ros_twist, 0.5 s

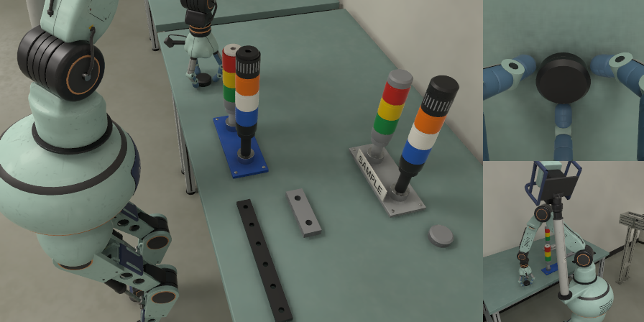R 291 290 18, -1 0 -100, 70 71 0, 55, tips 0 -36 146, 31 18 146, -31 18 147. Base. Camera 132 -787 804, 17 66 -73, 97 -24 1

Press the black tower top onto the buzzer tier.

twist: {linear: {x: 0.000, y: 0.000, z: 0.000}, angular: {x: 0.00, y: 0.00, z: 0.00}}
gripper: {position: 0.029}
thumb: {thumb_x: 0.000, thumb_y: 0.042, thumb_z: -0.013}
index: {index_x: -0.050, index_y: -0.028, index_z: -0.021}
middle: {middle_x: 0.050, middle_y: -0.030, middle_z: -0.021}
cmd_vel: {linear: {x: 0.000, y: 0.000}, angular: {z: 0.000}}
